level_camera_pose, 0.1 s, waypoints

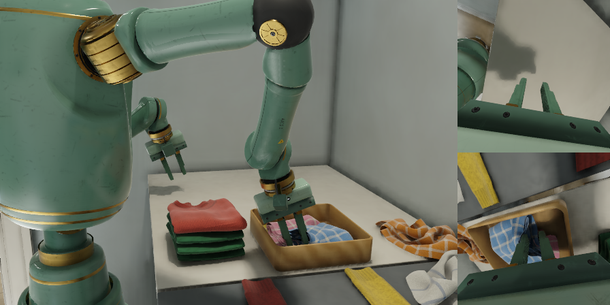R 145 383 800, 32 94 6, -94 33 -13, 21. L -156 360 1213, 29 94 20, 89 -34 29, 30. Base. Camera 1222, 0 24 97, 100 -1 0
R536596450532594506406533487021 L461590553529594520589466529030 B500500500

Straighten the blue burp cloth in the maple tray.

R536597450531595506406532487021
